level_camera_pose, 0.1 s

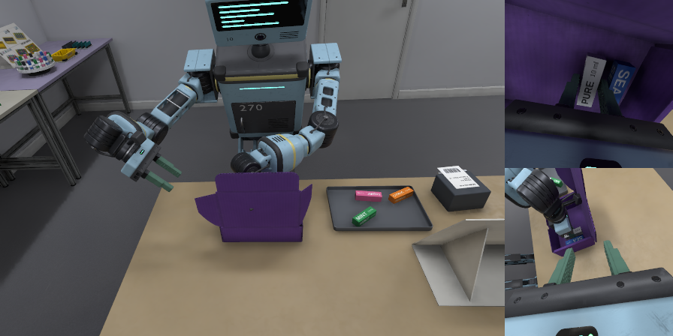R -254 533 680, 73 68 -12, -20 5 -98, 49. L -55 757 740, 0 100 -1, -100 0 6, 32. Base. Camera 782, -4 60 80, 100 6 0
R437633420573568488480505402049 L486689435500600499400500506032 B500500500

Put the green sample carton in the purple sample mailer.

L486684435
